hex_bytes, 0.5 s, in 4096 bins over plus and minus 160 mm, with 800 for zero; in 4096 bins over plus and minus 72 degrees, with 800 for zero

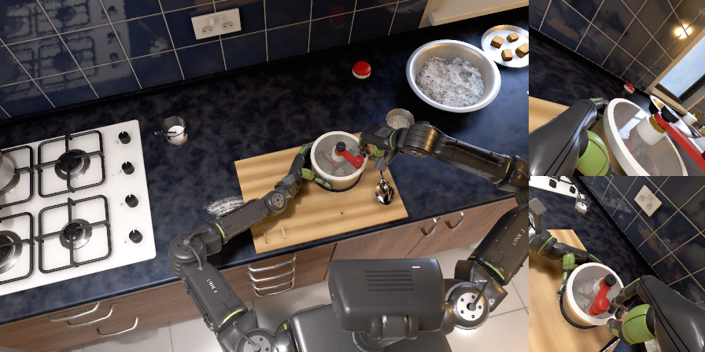R 246 1085 605, 0 100 0, -63 0 78, 5, tips 15 37 124, 24 57 126, 6 56 125, -10 40 66, -22 39 59. L 135 1196 642, 94 26 23, 24 0 -97, 96, tips 15 32 110, 21 -119 116, 4 -117 119, -13 -113 118, -28 -108 100. Base. Camera 1263, -4 89 45, 100 4 0

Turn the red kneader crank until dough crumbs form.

C7E99080A800800800F6280080E8008008008008008008008008008008008008007FD7FA7FC800800800000800800800800800800800800800800800800800800800800800800
